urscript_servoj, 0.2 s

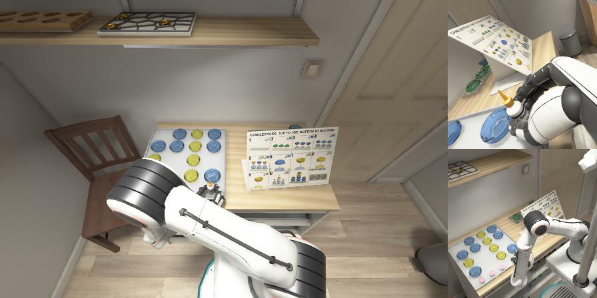R joints -71 54 117 -84 92 -141, 411 218 51, 90 -17 -40, -18 -98 2, 28, tips 22 39 177, 34 88 178, 8 89 178, -15 60 83, -31 58 75. Torso joints 586. Base. Head 0 50. Camera 17 159 828, 64 0 -77, 0 -100 0
servoj([-1.2381, 0.9346, 2.0400, -1.4699, 1.6026, -2.4653])
rq_move(203)
set_thumb([0.022, 0.039, 0.177])
set_index([0.034, 0.088, 0.178])
set_middle([0.008, 0.089, 0.178])
set_ring([-0.015, 0.060, 0.083])
set_little([-0.031, 0.058, 0.075])
set_torso([0.586])
set_base([0.000, 0.000, 0.0000])
set_head([-0.0012, 0.8808])

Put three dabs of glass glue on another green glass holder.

rq_move(229)
set_thumb([0.022, 0.040, 0.177])
set_middle([0.008, 0.088, 0.178])
set_base([0.000, 0.000, 0.0004])
